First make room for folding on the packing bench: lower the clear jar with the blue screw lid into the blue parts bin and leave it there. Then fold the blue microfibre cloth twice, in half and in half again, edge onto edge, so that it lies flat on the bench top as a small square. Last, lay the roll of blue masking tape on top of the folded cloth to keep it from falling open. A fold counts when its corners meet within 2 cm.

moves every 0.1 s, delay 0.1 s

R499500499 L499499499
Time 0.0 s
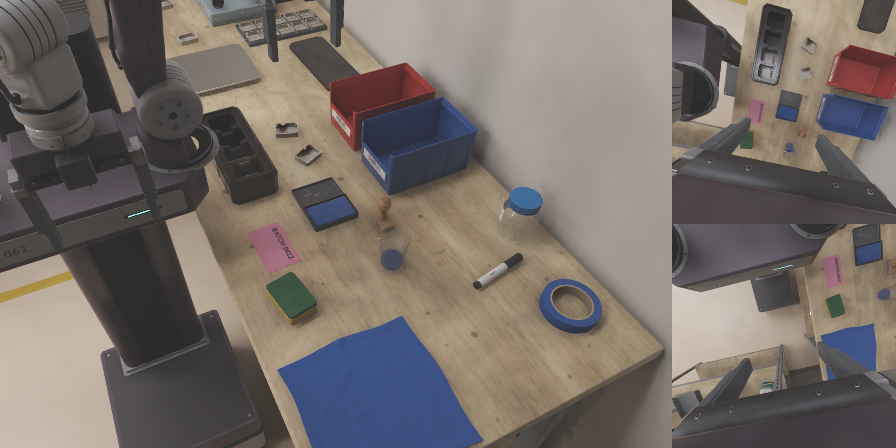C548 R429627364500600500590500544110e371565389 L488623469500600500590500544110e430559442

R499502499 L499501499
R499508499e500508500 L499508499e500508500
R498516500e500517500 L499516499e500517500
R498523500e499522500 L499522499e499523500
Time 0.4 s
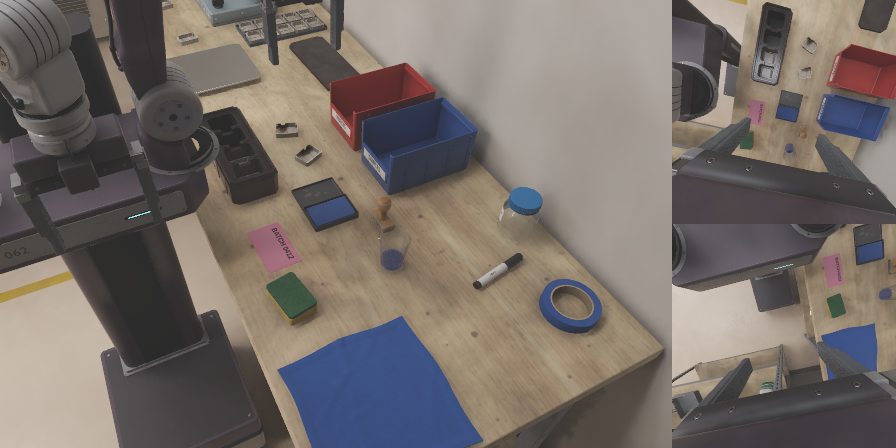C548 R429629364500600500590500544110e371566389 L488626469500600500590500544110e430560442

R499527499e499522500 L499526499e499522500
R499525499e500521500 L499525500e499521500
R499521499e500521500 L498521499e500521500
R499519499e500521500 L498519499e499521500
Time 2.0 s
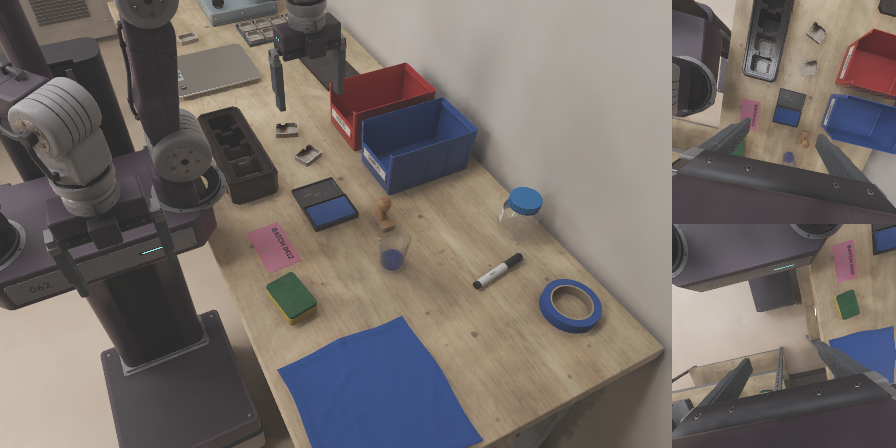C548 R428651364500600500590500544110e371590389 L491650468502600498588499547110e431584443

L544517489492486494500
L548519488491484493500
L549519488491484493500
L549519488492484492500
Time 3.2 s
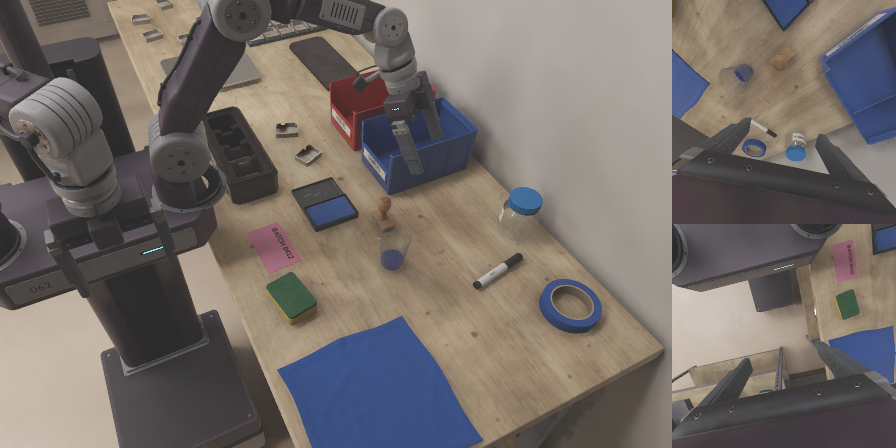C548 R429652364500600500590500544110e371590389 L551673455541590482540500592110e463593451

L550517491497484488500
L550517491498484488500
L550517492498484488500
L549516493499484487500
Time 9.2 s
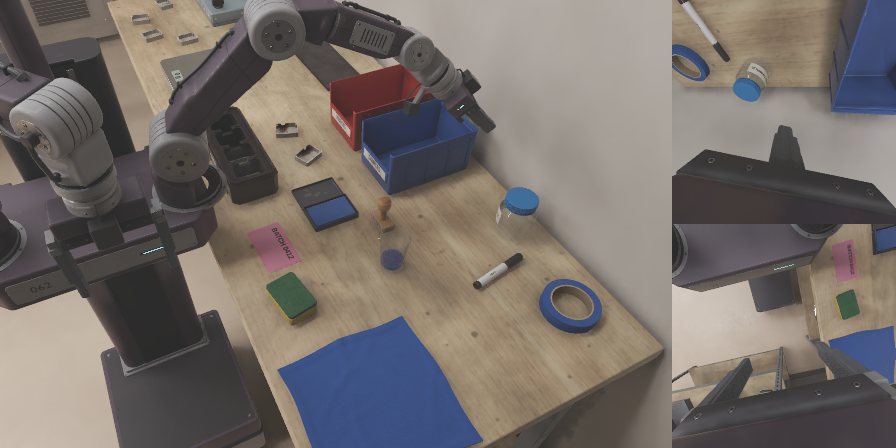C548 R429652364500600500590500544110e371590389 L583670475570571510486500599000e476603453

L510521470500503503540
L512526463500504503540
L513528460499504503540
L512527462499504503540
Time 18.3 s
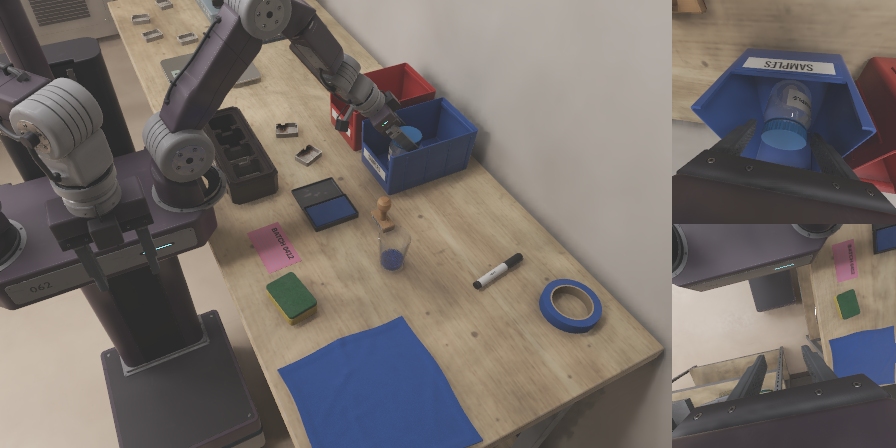C548 R429652363500600500590500544060e371590389 L547700502562576517473500596092e468601467

R511511498497490497500 L494468497
R513514497496488497500 L493461495
R515515496495486496500 L492460489499500501500
R517517497495485496500 L492470474499499504500
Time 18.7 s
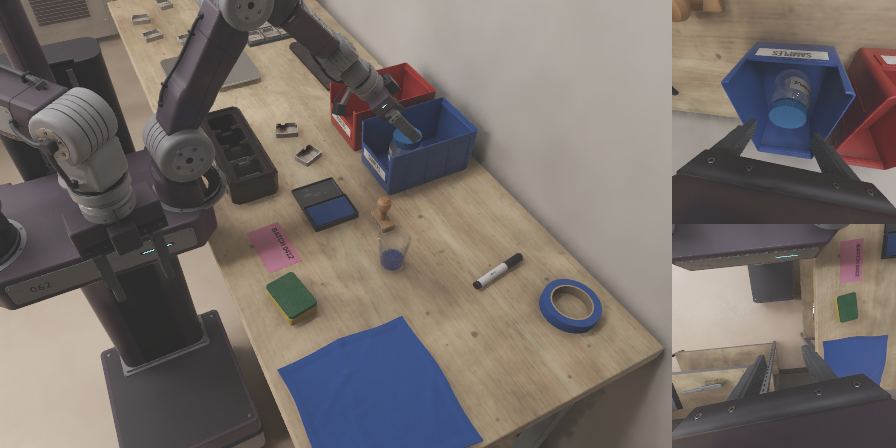C548 R434657363504600495582500557060e372590390 L545686501562576518473500596092e462595463

R519517497495484495500 L493482459499498506500
R520518496495483494500 L495492448498497506500
R521519496495482494500 L496498443498497506500
R521519497495482493500 L495501442498497506500
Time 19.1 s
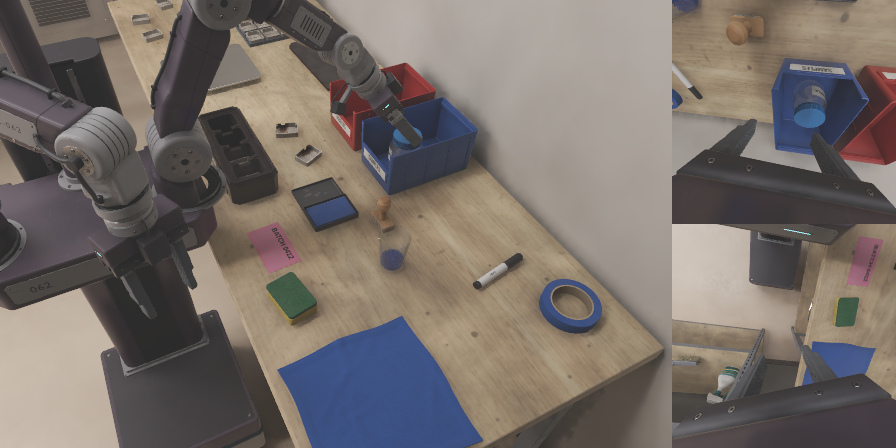C548 R442664362512599490566500575060e374591390 L542680484556581518470500595092e455590453

R521518498496483493500 L495503442498497506500
R520518498496483493500 L495505442497498506500
R520518498496482493500 L495508442497498507500
R521519498497482492500 L495510442497498507500
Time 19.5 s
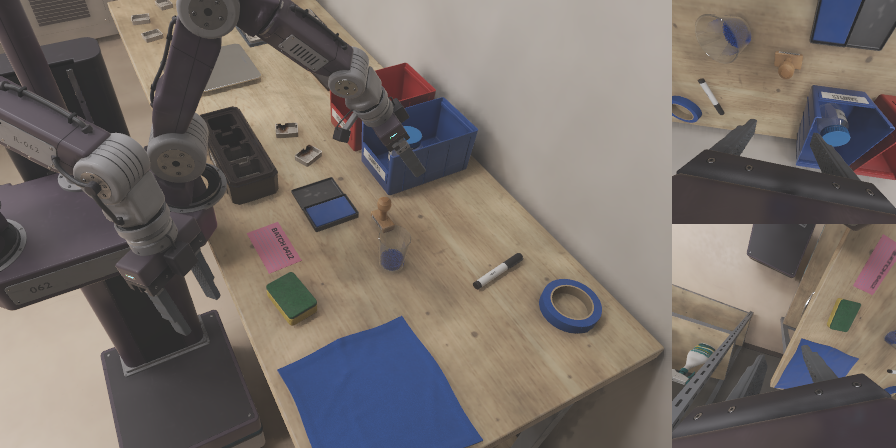C548 R451673361523596488545500589060e376592390 L541681461549585519466499594092e454588444

R521518498498483492500 L495511441497498506500
R521518499498483492500 L494512442497498506500
R520518500499482492500 L494514442497498506500
R520519500499482492500 L494515443496498506500
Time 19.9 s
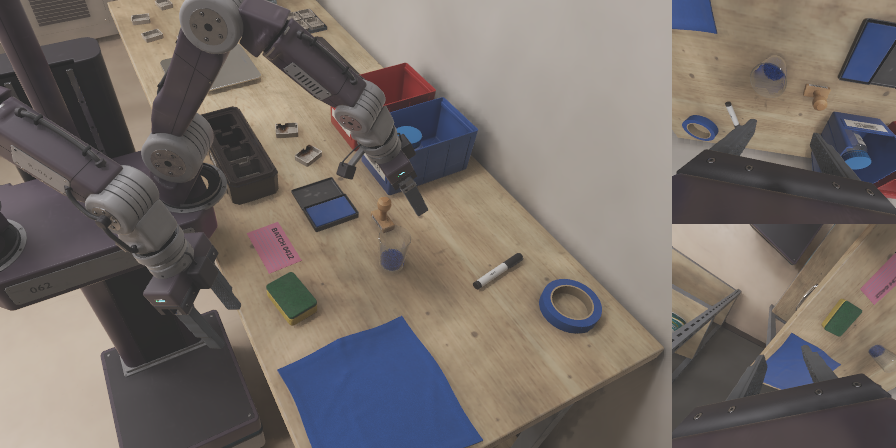C548 R460681361536593493521500598060e379594387 L539686437541590518462499593092e458590437

R521518499499483491500 L494516443496498506500
R520518500500483491500 L494517444496498507500
R520517500500482492500 L494518444497498507500
R520517500501482492500 L494520444497498506500
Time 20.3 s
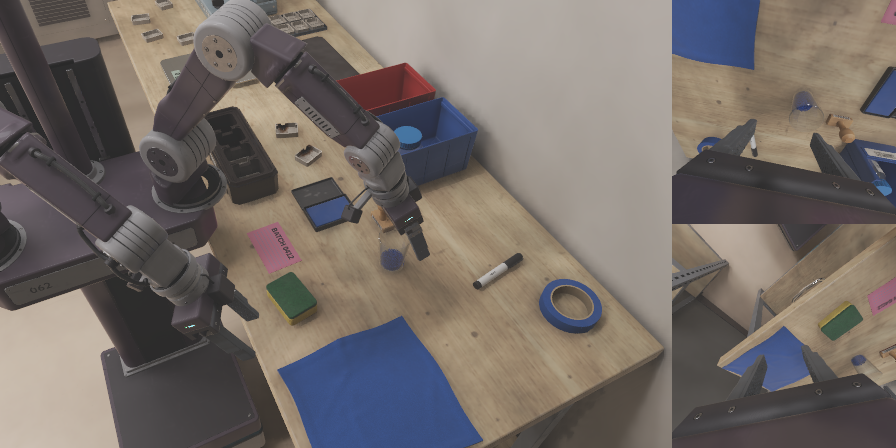C548 R470690360547588504492500600060e386600381 L538693412531594516458498591092e467597424

R520517501502483492500 L493522445496498505500
R518517501502483492500 L493525449496498505500
R517517502502483492500 L494528455496499505500
R515518502502484492500 L495529470497500504500
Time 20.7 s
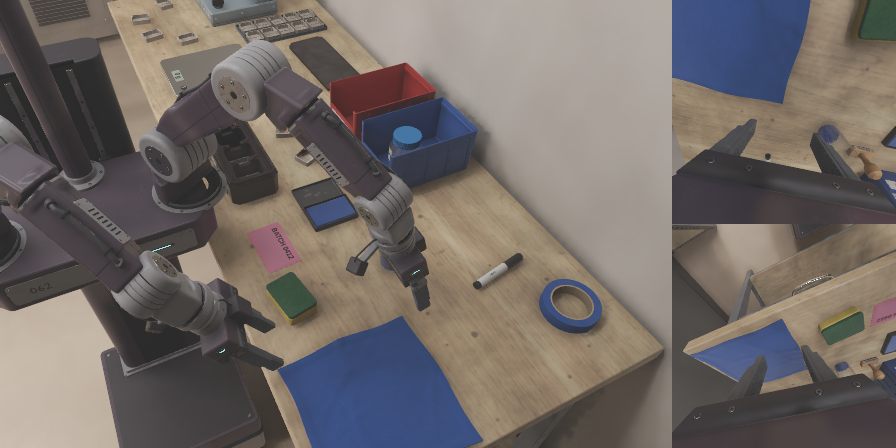C548 R477697361552584517470499595060e392607376 L536702393525596514455498590092e471604415

R513520502502487493500 L496526485498500502500
R509522501502492495500 L497516495
R504523501
R501515500
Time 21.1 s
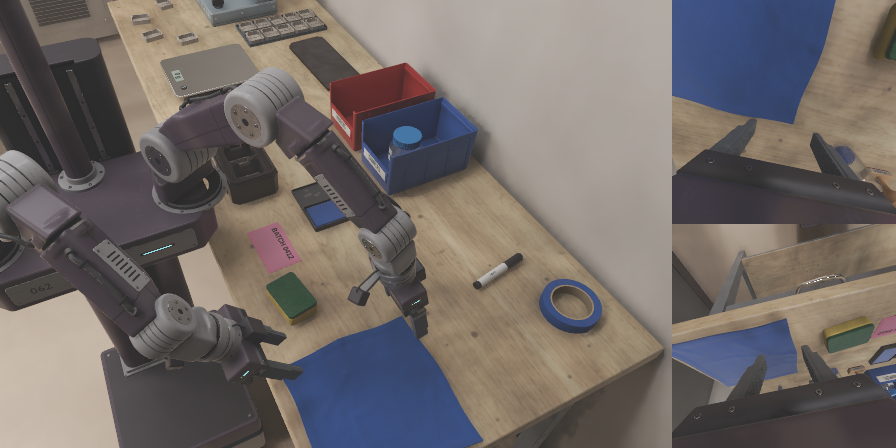C548 R483706361555579528455500589060e397618370 L536711387522597513455499589092e475611409

hold
hold
hold
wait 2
R498498502
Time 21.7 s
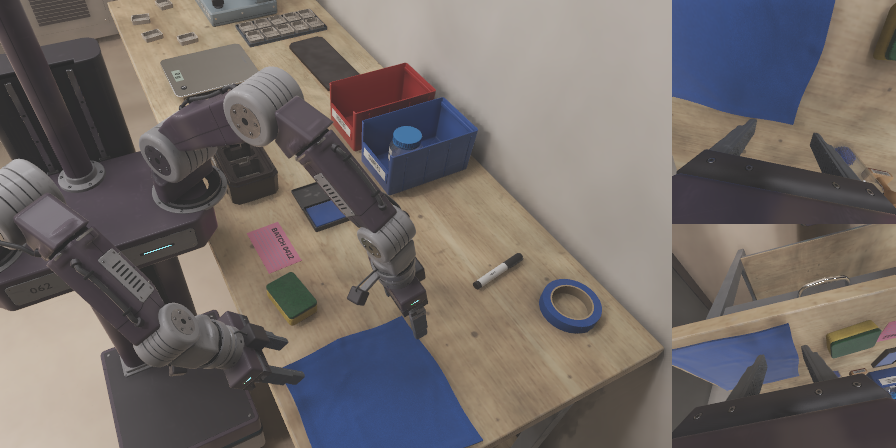C548 R483709361555579528456500590060e399620369 L535711387522597512455499589092e475611409

R498497502
R498498501 L499499501
hold
hold
hold
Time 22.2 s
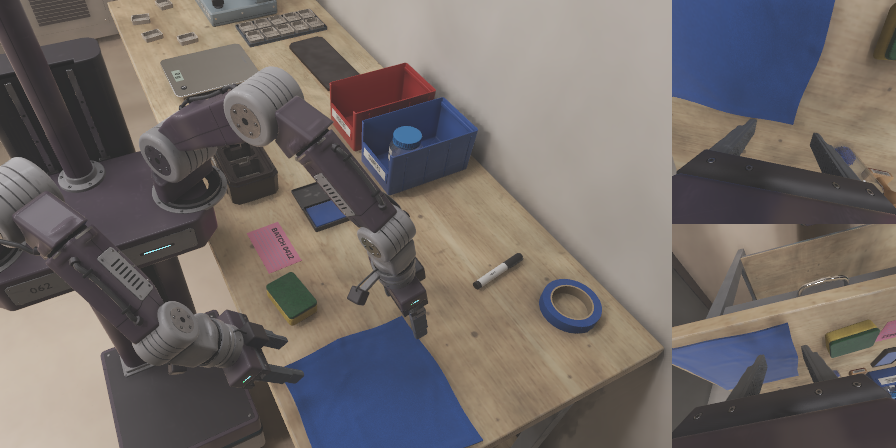C548 R483708361555579528456500590060e399620369 L536711387522597512455499589092e475611410

R498508500499500500470 L498507500500500499460
R498517500 L497515500500500499460
R499521500 L497519500500500499460
R499519499 L498517500499500499469
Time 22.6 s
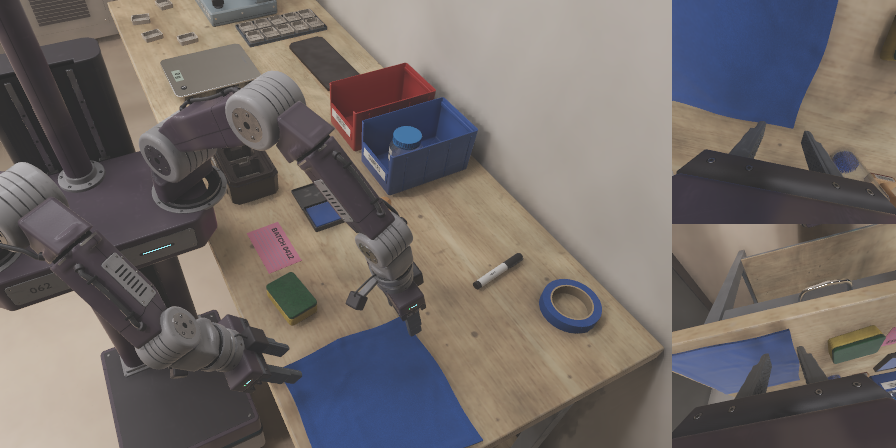C548 R483713361555579527456500590031e399622369 L535715387523597512455499589052e476612409

R499514500 L499513500
R498510500 L498508501500500500500
R499507501 L498505501
R499505500 L499504500
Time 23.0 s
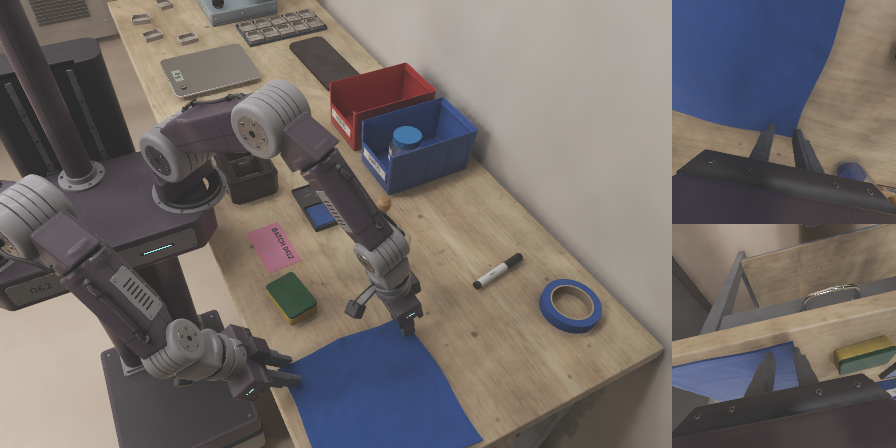C548 R483719361555579527456500590030e401626368 L535720387523597512455500589030e478615408

hold
hold
hold
R499501500500500500490 L499502501500500500490
R499501501500500500490 L499502501500500500490
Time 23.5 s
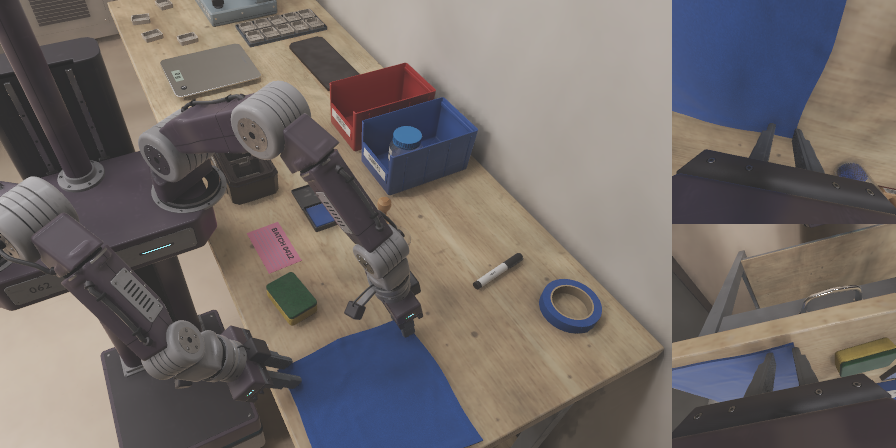C548 R483720361555579527456501590030e402627368 L535721387524596512455500589030e478616407

R499501501500500500490 L499502501500500500490
R499501501500500501490 L499502501500500500490
R498501501500500501490 L499502501500500500490
R498501501500500500495 L499502501500500500490
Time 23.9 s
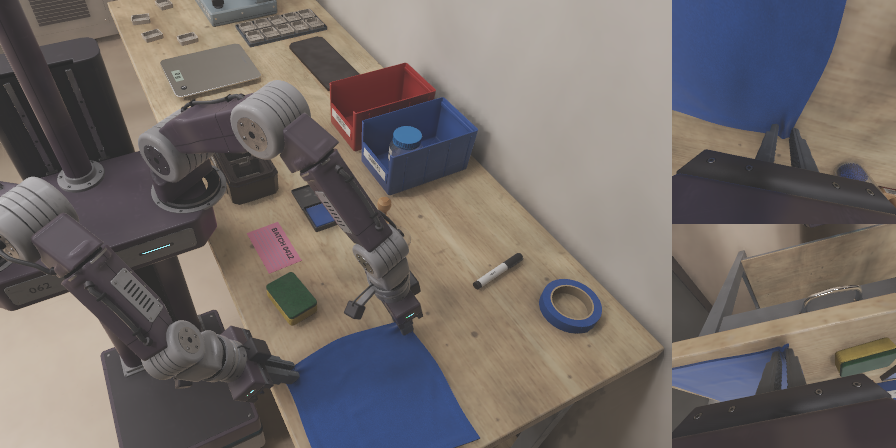C548 R483720361555579527456501590010e402627368 L535721387524596511455501589021e478616407

R499501501500500500495
R499501500 L499502501500500500494
L499502501501500501494
L499502501501500501494
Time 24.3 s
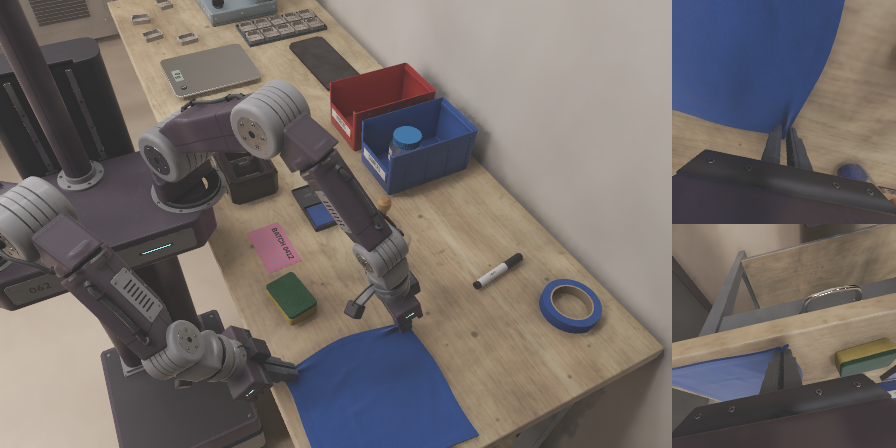C548 R483720361555579527456501590004e402627368 L535721387524596511455501589004e478616407

hold
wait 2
L498502501500500500490
hold
hold
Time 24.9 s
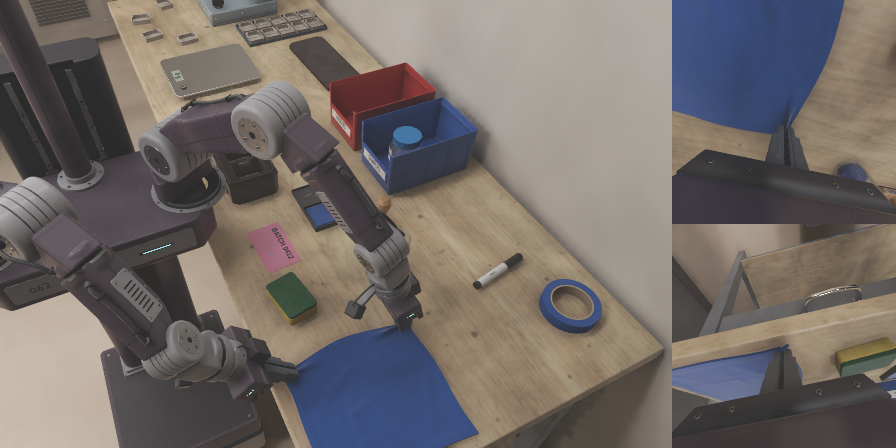C548 R483720361555579527456501590004e402627368 L535721387523597511455500590004e478616407

hold
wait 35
R495493507 L495493507
R492484514 L492485514
R490476519 L491477519
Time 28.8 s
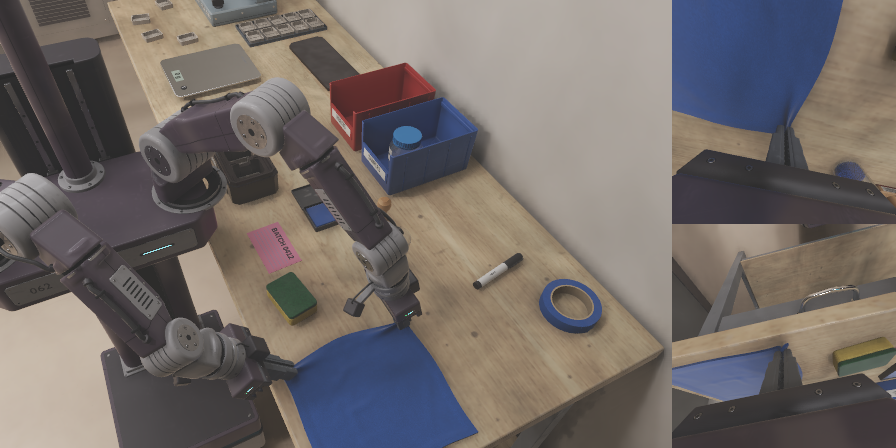C548 R482718362555579527456500590004e401625368 L534719388523597511456500590003e477615408

R489473520 L489473521
R488473520501499500500 L489473520
R489474519 L489474519
R489475519 L490475519
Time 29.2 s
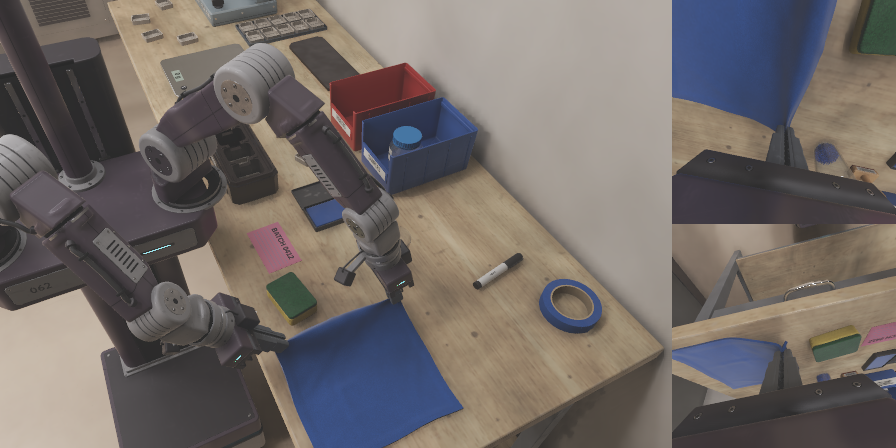C548 R478708370555579527456500590004e397614374 L530709396523597511456501590003e472605414

R490475519 L490475519
R490477518 L491476518
R491480515 L492480516
R494488509 L494488509
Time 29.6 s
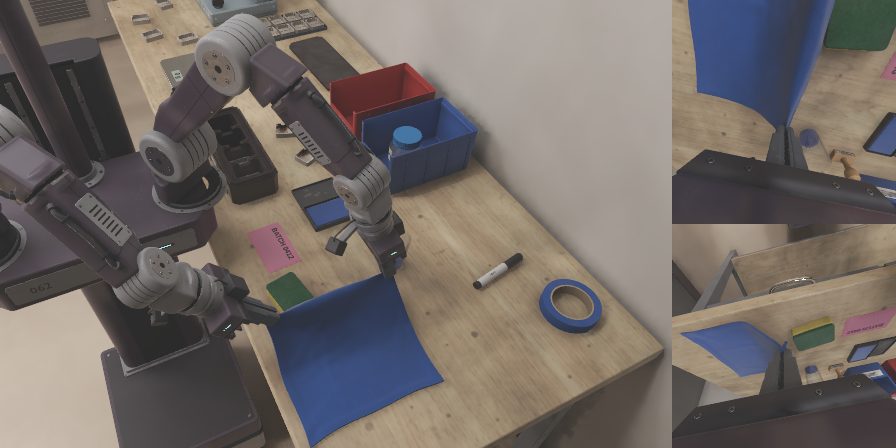C548 R474698378555579527455500590004e391606379 L527699404523597511456500590003e466598421

hold
R499500500
hold
hold
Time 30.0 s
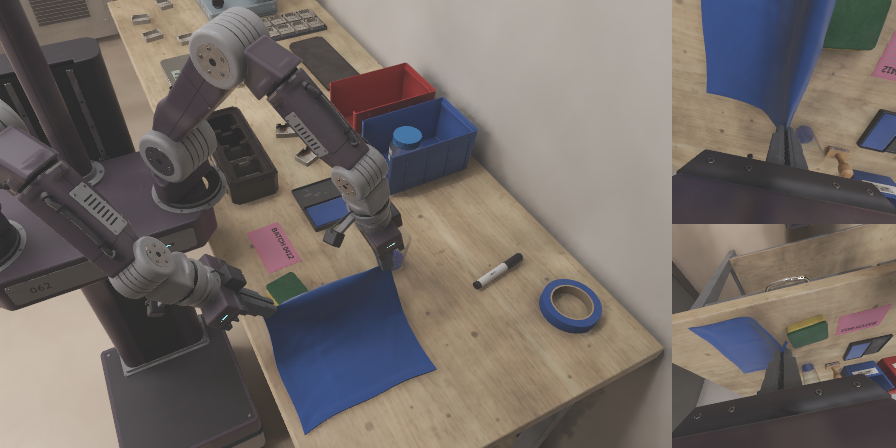C548 R474696379555579528455500589004e390603381 L526697405523597512455500590003e464596422

hold
hold
hold
R505497489500501500500 L505497489
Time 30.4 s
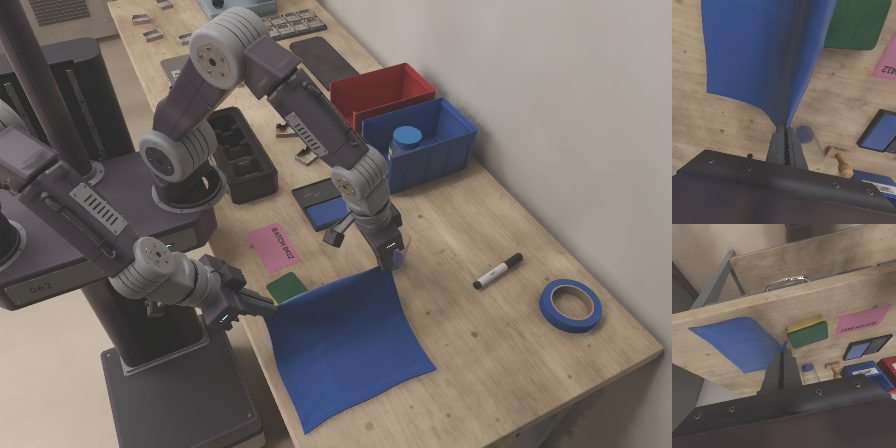C548 R474696379555579528455500589004e390603381 L526697405523597512455500590003e464596422

R512496476501502499500 L512495477
R517501466 L517500467
R518507462501501499500 L518507463
R517514464500501499500 L517514463
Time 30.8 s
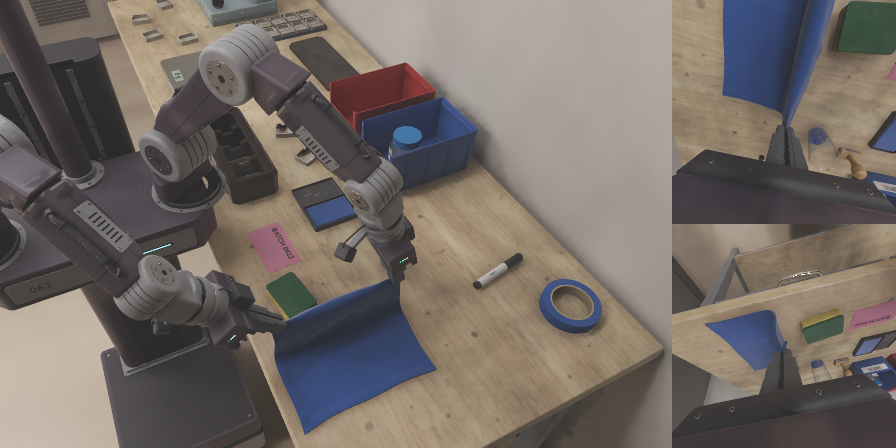C548 R479696369556578528456499590004e392608376 L531697395522597512455499589003e468600418

R515519468500502498500 L515519467
R513523471 L513522471
R512524472 L512524473
R511524474 L512524475
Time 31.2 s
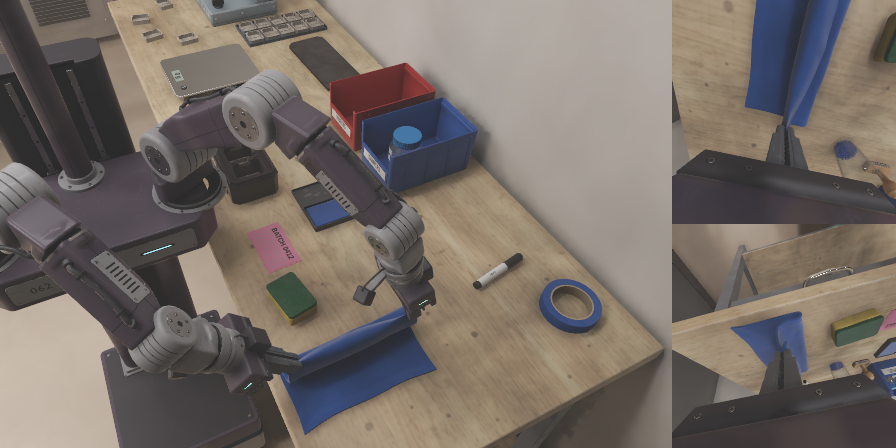C548 R486705355557577528458499591004e398620368 L538706381522597512455499589003e475611408

R511523476500501499500 L511523476
R509521480 L508521481
R506517485 L506517486
R503510492499501498500 L503509493
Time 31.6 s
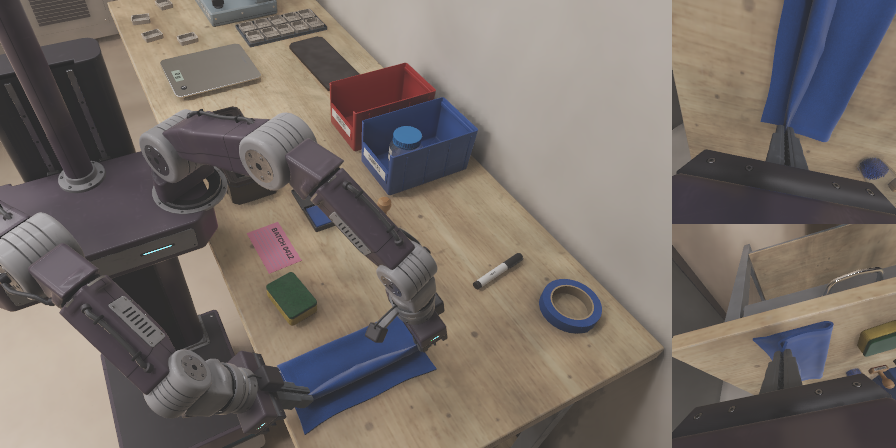C548 R490714346557577528458499591004e402637361 L543715372522597512455499589003e480625401

L500502498
hold
L498499501
hold
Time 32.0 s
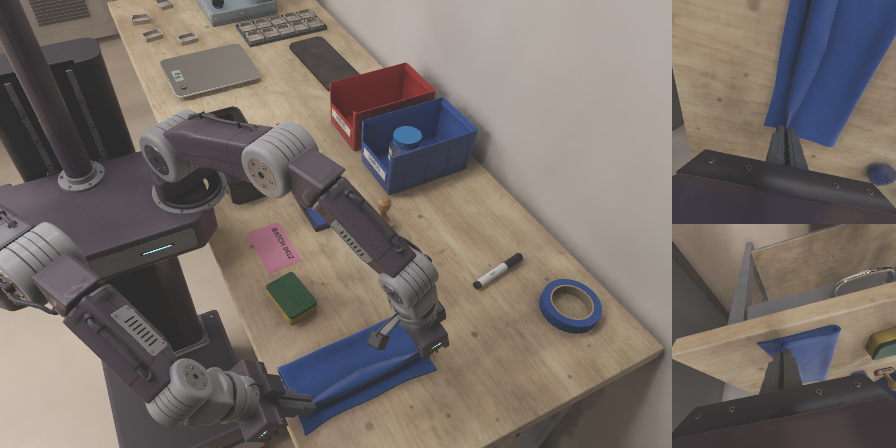C548 R491716344559577527459500591004e402640360 L543717371523597512455500590003e481628400

R498499501500500500526 L499500500500500500527
R498499501
hold
L498498501
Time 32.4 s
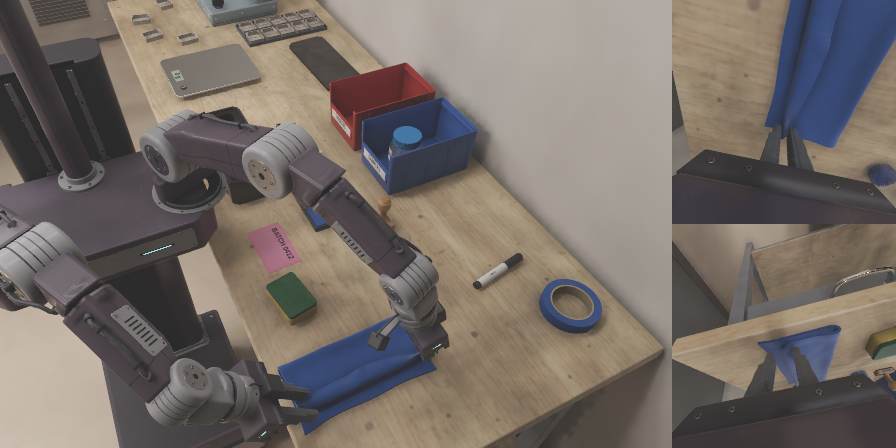C548 R491716344558577527459500591030e402640360 L543717371523597512456500590027e481628400

hold
hold
R499492500 L499491501
R499480500 L499478501
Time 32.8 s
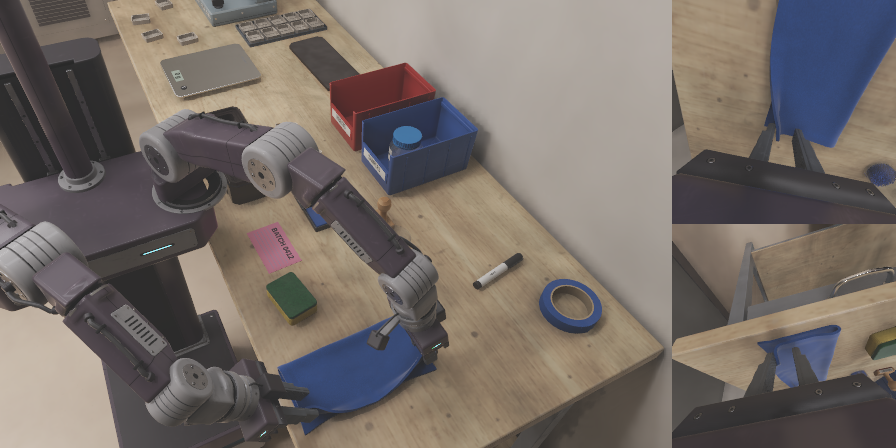C548 R491716344558577527459500591030e402640360 L543717371523597512456500590030e481628400

R493468501499500501500 L495469499500503500500
R482462504498500504500 L488468497500507501500
R467466505496500508500 L482475494500511502500
R453477507495500512500 L479487492499515502500
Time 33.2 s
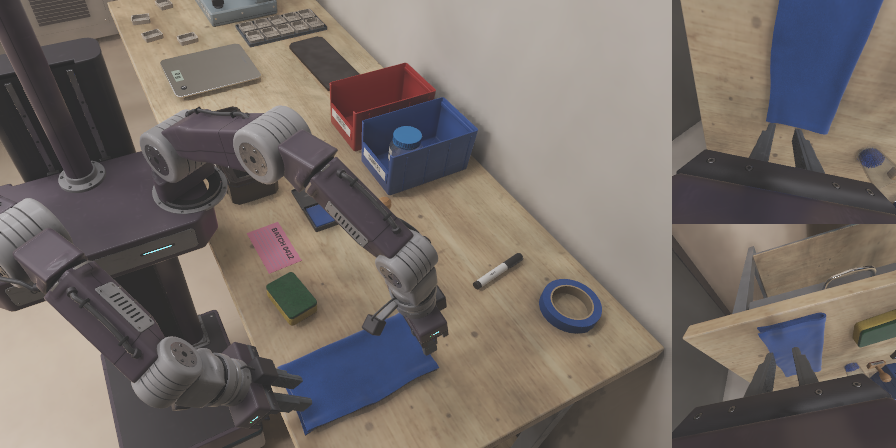C548 R487703345556579525459500591030e400630362 L541706370523597510462500592030e478622402

R445485507494500515500 L477496491499518503500
R442488507494500516500 L475500491499520504500
R442488508493500516500 L475501491500520504500
R441488508493499516500 L475501490500519503500
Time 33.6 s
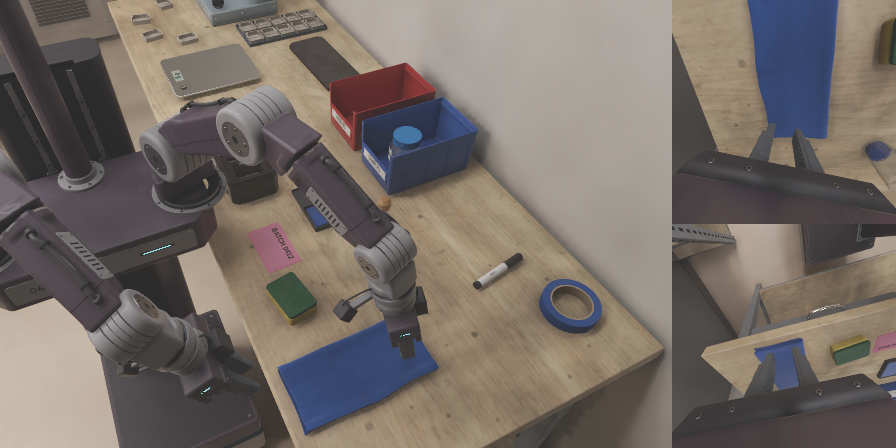C548 R462696348538591516460501592030e389608370 L530704365520598503491499600030e472613403

R441487508493499517500 L474500490500519503500
R441487507494500517500 L473500491500519504500
R441487507494500516500 L474500491500519504500
R442488507494500516500 L474501491500519504500
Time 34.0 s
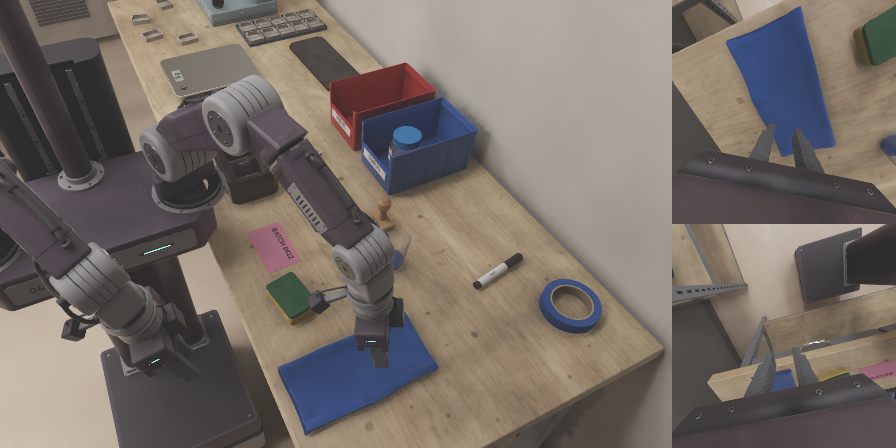C548 R441692350520598508459500591030e381599376 L521705362516599498515499599030e469610403

R449489506494500515500 L474501491500519503500
R460491505495500512500 L474501491501520503500
R473494503497500508500 L474501491502520503500
R486497501 L475500491502519503500
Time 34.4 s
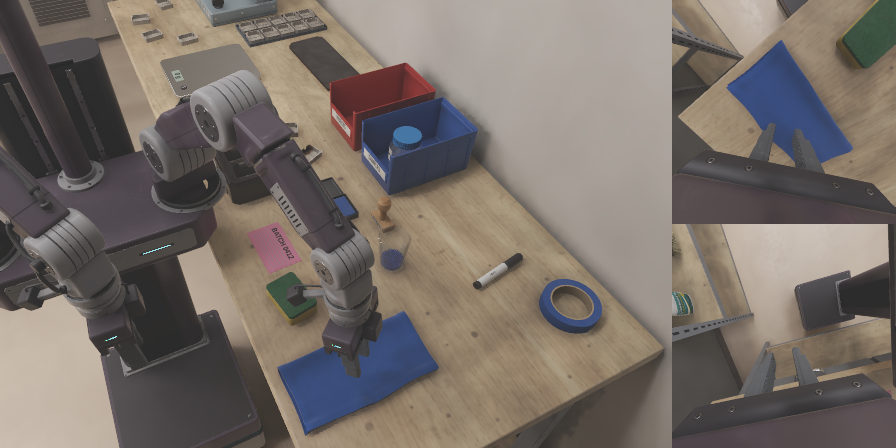C548 R423687352503600500460501591030e373592383 L511706358511599496543499590030e466608402

R495499501 L474500492502519504500
L474501492502519504500
R499500501500500501500 L474501492502519503500
L474500492502519502500
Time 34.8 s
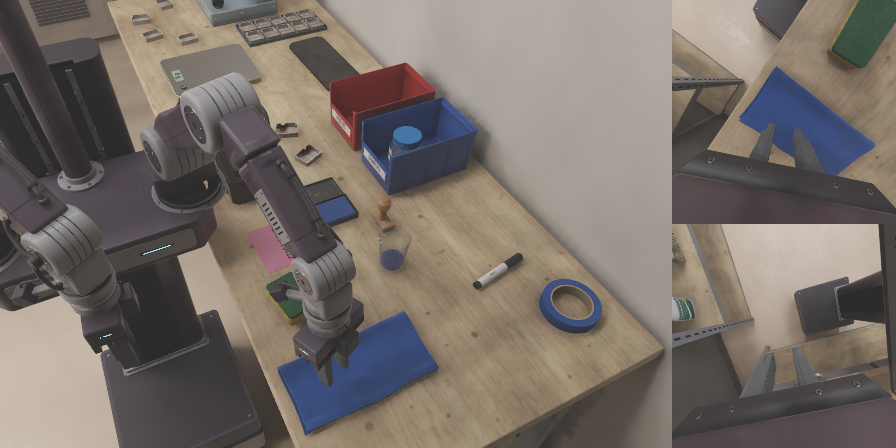C548 R421687352500600500459500591030e372592383 L501706354505600497566499575030e462607400

L474500493502519502500
L475501493502519503500
L478501493502517503500
L483500494502513502500
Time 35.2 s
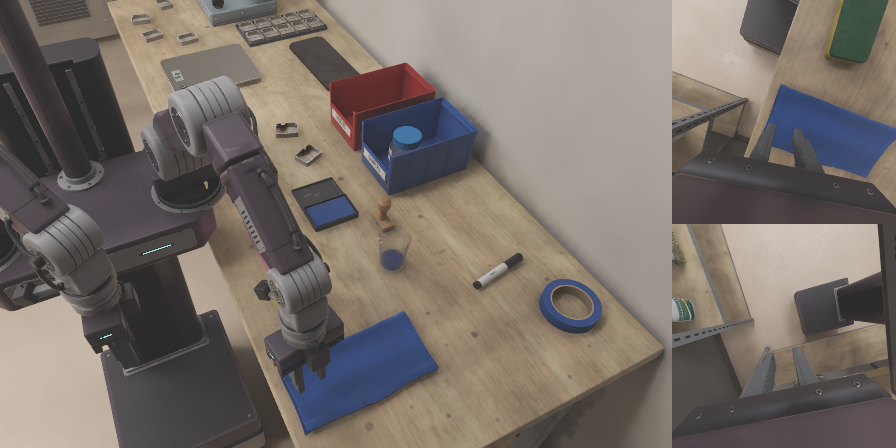C548 R421687353500600500459500591030e372592383 L490707351502600499584499554030e459607398

L488500497501508501500
R499499501 L494499499500504500500
hold
L499499501
